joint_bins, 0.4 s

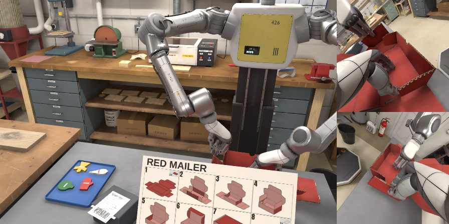R joints 84 49 -120 91 -51 25 117, 543 -141 946, -1 -21 -98, 3 98 -21, 0, tips 17 41 134, 19 57 136, 7 48 68, -12 47 60. L joints 75 38 -125 90 8 7 59, 539 55 858, 0 0 -100, -3 100 0, 58, tips 12 -13 134, 25 -87 135, 6 -87 135, -11 -89 131. Torso joints 879. Base. Camera 1480 -57 1568, -86 -25 -43, -28 96 -1

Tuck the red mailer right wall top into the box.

128 128 128 128 128 128 128 0 127 124 128 127 131 128 128 128 128 128 128 128 128 128 128 128 128 128 128 139 128 128 128 128 128 128 128 127 127 128 128 128 128 128 128 128
